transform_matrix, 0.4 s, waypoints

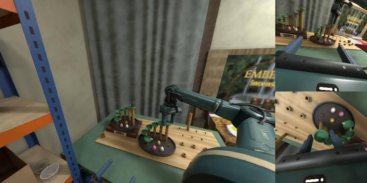R 368 -502 170, 0 0 -100, 25 97 0, 54. L 344 -157 111, 33 -94 7, -94 -34 0, 110. Base. Head -38 18. Camera 103 -57 528, 75 -58 -31, -61 -79 0
right matrix: -0.968 0.251 0.003 0.368 0.251 0.968 -0.004 -0.502 -0.004 -0.003 -1.000 0.170; gripper: 0.054
left matrix: -0.020 -0.942 0.335 0.344 0.067 -0.335 -0.940 -0.157 0.998 0.004 0.069 0.111; gripper: 0.110
base: 0.000 0.000 0.000
head: -0.662 0.313

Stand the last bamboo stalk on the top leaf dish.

right matrix: -0.970 0.243 0.002 0.368 0.243 0.970 -0.004 -0.502 -0.003 -0.003 -1.000 0.195
left matrix: -0.020 -0.942 0.335 0.344 0.067 -0.335 -0.940 -0.156 0.998 0.004 0.070 0.111
